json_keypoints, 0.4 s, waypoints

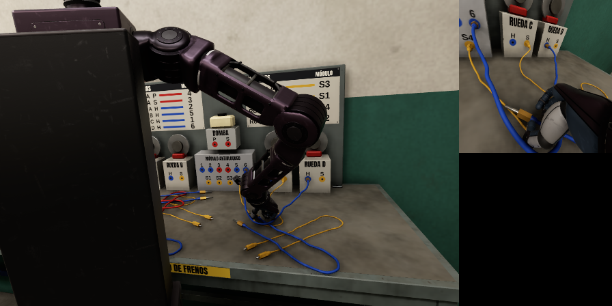R 240 -378 11, 37 24 -90, 40 -91 -8, 13, tips 14 21 91, 14 58 91, 6 36 62, -8 34 56, -18 33 50. Base. Camera -543 -204 423, 97 -11 -22, -13 -99 -7
{"arm": {"points": [195.7, -406.8, 118.3, 233.6, -363.0, 11.9, 247.0, -393.5, 9.3], "thumb": [14.4, 21.0, 90.7], "index": [14.2, 57.8, 91.3], "middle": [5.6, 36.1, 62.3], "ring": [-8.5, 33.7, 55.6], "little": [-17.9, 32.7, 49.9]}, "base": [0.0, 0.0, 0.000]}

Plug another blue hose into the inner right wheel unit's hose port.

{"arm": {"points": [195.7, -406.9, 110.0, 233.2, -362.5, 3.7, 246.8, -393.1, 0.9], "thumb": [13.1, 20.1, 90.6], "index": [14.3, 57.8, 91.5], "middle": [5.6, 36.6, 61.6], "ring": [-8.5, 33.6, 54.9], "little": [-17.5, 32.8, 49.2]}, "base": [-0.3, -0.4, 0.000]}
